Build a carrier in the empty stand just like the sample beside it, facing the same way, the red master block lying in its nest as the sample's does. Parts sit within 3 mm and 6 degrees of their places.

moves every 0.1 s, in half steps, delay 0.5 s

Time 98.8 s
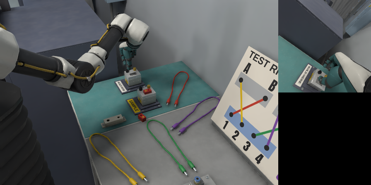C537 R488654502500600500460500592020t515522624i515572625m507544574r490540566l479539559e453614417

R530512370498484500500
R530522370500482500500
R530530372500484502500
R527542388500486502500
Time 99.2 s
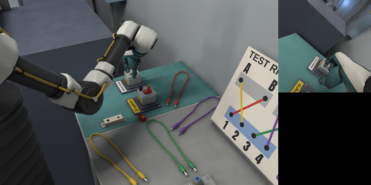C537 R493654483500600501452499588021t515522624i515572625m507544574r490540566l479539559e459619403

R521552411500490502500
R512554447
R504548476
R498530496498498500500
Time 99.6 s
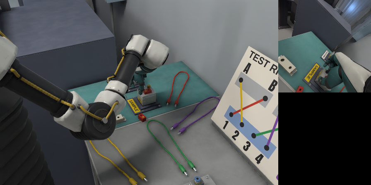C537 R499657459501600501443500582021t515522624i515572625m507544574r490540566l479539559e470620378

hold
hold
hold
hold
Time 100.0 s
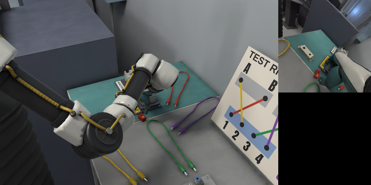C537 R503668443500600501439499579021t515522624i515572625m507544574r490540566l479539559e475615361

hold
hold
R498498504
hold
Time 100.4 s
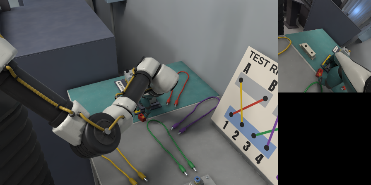C537 R503670443500600500438500578021t515522624i515572625m507544574r490540566l479539559e474616362

hold
R498496500
hold
R498498500t500498500i500502500
R498510500
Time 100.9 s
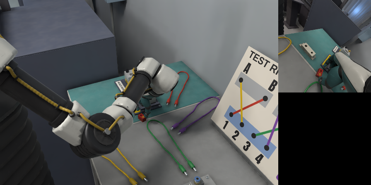C537 R503670443500600500438500578021t515522624i515572625m507544574r490540566l479539559e474616362

R498522500500502500500
R498528500
R500524500
R498516500
hold
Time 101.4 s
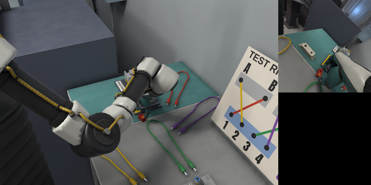C537 R503670444500600500438500578023t515521624i515573625m507544574r490540566l479539559e474617362

hold
R498496500
hold
Rt500506500i500495500
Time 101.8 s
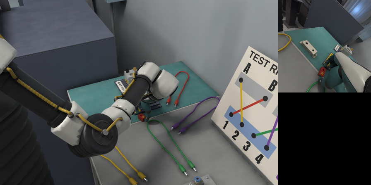C537 R503676444500600500439500579024t515520624i515574625m507544574r490540566l479539559e472618364

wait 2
Rt500505500i500495500
hold
Rt500500499i500499500
Rt500505499i500495499r500500499
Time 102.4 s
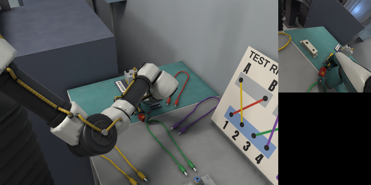C537 R503676444500600500439500579022t515521624i515573625m507544574r490540566l479539559e472619364

Rt501510497i501491497m500500497r500500497l500500498
Rt501513497i502487497
Ri502488497m500500497r500500497l501500497
Rt501512497m500500497r500500497
Rm500500497r500500497l501501498
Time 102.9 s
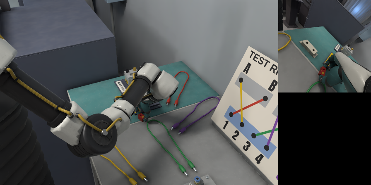C537 R503676444500600500439500579015t515526625i515569626m507544574r490540566l479539559e472619364

Rm500500497r500500497l500500498
hold
Rm500500497r500500497l500500498
R498494500
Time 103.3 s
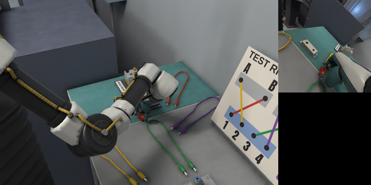C537 R503676444500600500439500579013t515527624i516567625m507544571r490540563l479539557e472619364

R498476500t501511497i501489497m500500497r500501498l500501498
R498450502500502498500m500500497l500501498
R497420514500514498500t501510498i501490498m500501498r499501499
R494404530500528500500r499501499l500501499
R490404549500544500500
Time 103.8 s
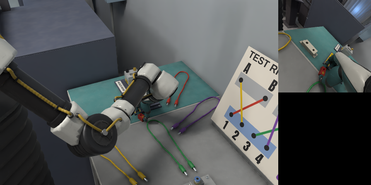C537 R503676444500600500439500579013t515527624i516567625m507544567r490540559l479539554e472619364

R487414563502556500500
R485434571502566500500r500502499
R484448573500568500500
R484460575500570500500
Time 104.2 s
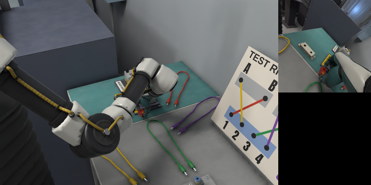C537 R503669444500600500441500581014t515527624i515567625m507544563r490541557l479541552e474616362

R486468575500568500500t500509498
R486476577500570500500
R486484575500568500500
R484488575500570500500
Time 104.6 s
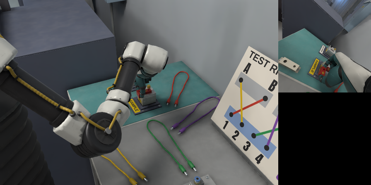C537 R501652456500600500476500597014t515527624i515567625m507545563r490542556l478541551e471619366

R484494573498570498500
R484498573498568498500
R484504573498568498500
R484512573498568500500
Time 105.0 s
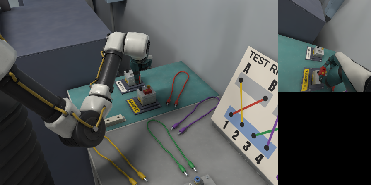C537 R499647469500600501515500599014t515527624i515567625m507545563r490543556l478541551e461626380

R484518573498568498500
R485532567498560498500
R486544555500550498500
R489552535500534498500
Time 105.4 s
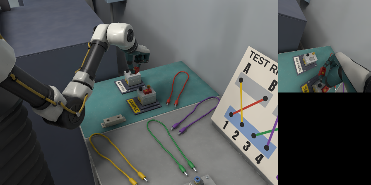C537 R497646485499600501561500579014t515527624i515567625m507545563r490543556l478541551e440627406

R495546516
R498530502
R498512498500500500500
hold
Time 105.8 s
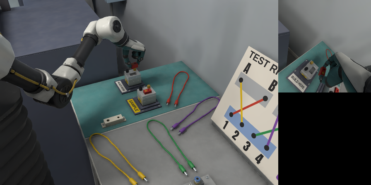C537 R495649496500600500586500552014t515527624i515567625m507545563r490543556l478541551e434622418

hold
hold
R496496500496502500500
R496496500488504501500
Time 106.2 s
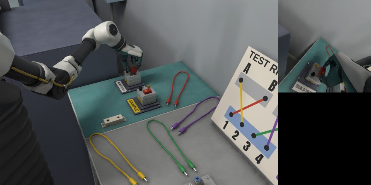C537 R494658501500600500592500538014t515527624i515567625m507545563r490543556l478541551e432619422

R494496504482506503500
R496500504476504504500
R498500504480502504500
R498502502486500503500
R498502500
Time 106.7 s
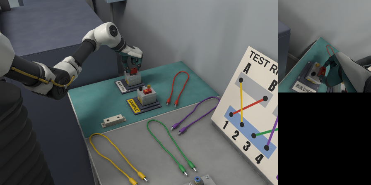C537 R494658501500600499593501537014t515527624i515567625m507545563r490543556l478541551e432618423

R498502498
R498500500
R498500502
R498498502504500498500
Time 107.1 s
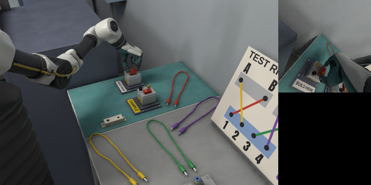C537 R494659501497599486593507535014t515527624i515567625m507545563r490543556l478541551e434612428

R498498498510500497500
R496500494518500497500
R496502494520500496500
R497502492518500495500t501510498i501491498
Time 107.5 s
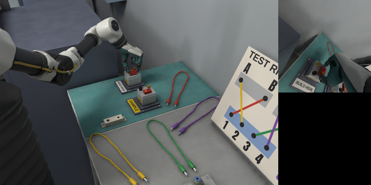C537 R494660501497599484593509535014t515527624i515567625m507545563r490543556l478541551e434611430

R496502494514500497500
R496500496510500499500
R498500498506500498500
R498500498
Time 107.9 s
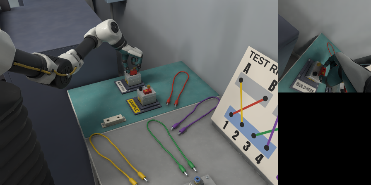C537 R494661502498600491593505535012t515528624i515565625m507545563r490543556l478541551e433615425

hold
hold
Rt501507499i501494499
Rt500501500i500499500
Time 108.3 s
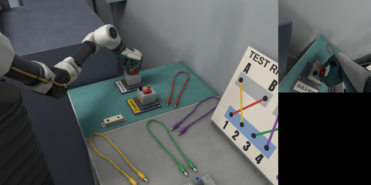C537 R494661501500600500594500535013t515527624i515566626m507545563r490543556l478541551e432619422

Rt500498500i500502500
R496500498t500496500i500504500
Rt500493500i500507500m500499502r500499502l500499501
Rt500493500m500499506r500497503l500499503
Ri500505499m500498507r500497505l500499503
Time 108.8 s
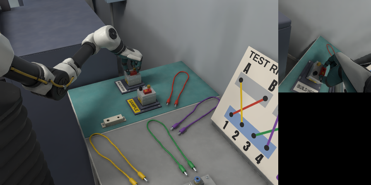C537 R494661501500600501594499535015t515526625i515567626m507545563r490543556l478541551e432619422

Rt501496499i500503499m499499507r500499506l501499505
Rt501500500m499500505r500500505
Rr500499503l500500503
R498494500t500502500m500501502r500500502l500500502
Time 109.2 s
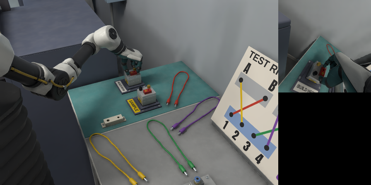C537 R494661501500600501594499535021t515522625i515572626m507544564r490542557l478541552e431619422

R498488500r500500502
R498478500498500502500i500500501
R498466500i500498501l500500501
R498462500
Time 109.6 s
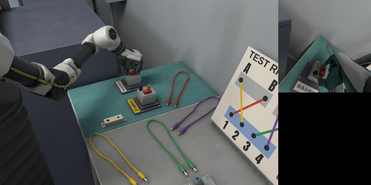C537 R494662501501600501594499535025t515519624i515575625m506543573r490540564l479540557e431619421

R496466500i500498500
R496474498
hold
hold
R498496500
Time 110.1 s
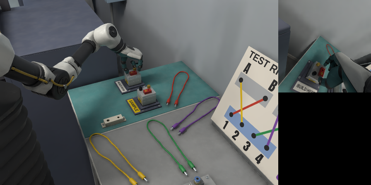C537 R494659501500600500594500535025t515520624i515575626m506544574r490540566l478540559e432618422

hold
R498494500t500495500i500505500
R496478496t500483500i500516500
R495458490500500498500i500516500
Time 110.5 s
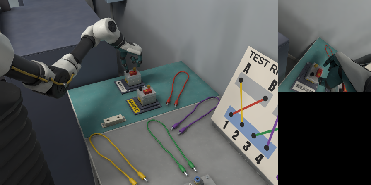C537 R494654501500600500594501535024t515520624i515574626m506544574r490540566l478540559e432618423

R486436469
R476426444
R468432419
R463446403
R463466403
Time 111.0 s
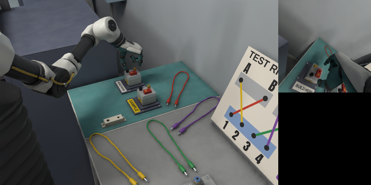C537 R494651500500600500594500535044t515507624i515588626m506544574r490540566l478540559e431618423

R467478413
R473488434
R480494452
R488496473
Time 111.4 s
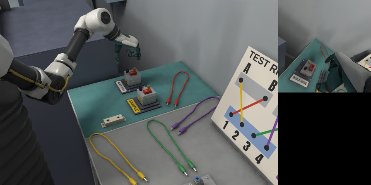C537 R490640490501600500594499535049t515503624i515591626m506544574r490540566l478540559e428622419

hold
hold
R498498500500500500500
hold
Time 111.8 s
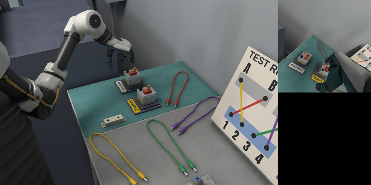C537 R484637475501600500594499535049t515503624i515591626m506544574r490540566l478540559e422628410

hold
hold
hold
hold
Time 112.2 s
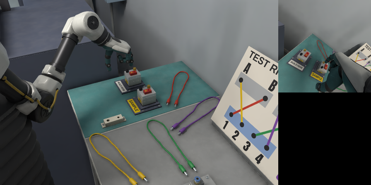C537 R483637473500600500594500535049t515503624i515591626m506544574r490540566l478540559e421629408

hold
hold
hold
hold
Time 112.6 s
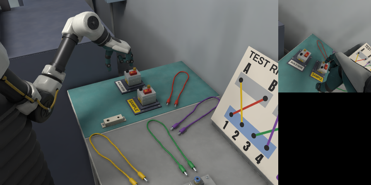C537 R483637473500600500594500535049t515503624i515591626m506544574r490540566l478540559e421629408

hold
hold
hold
hold
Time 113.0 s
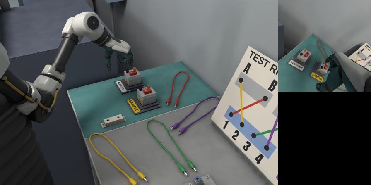C537 R483637473500600500594500535049t515503624i515591626m506544574r490540566l478540559e421629408

done
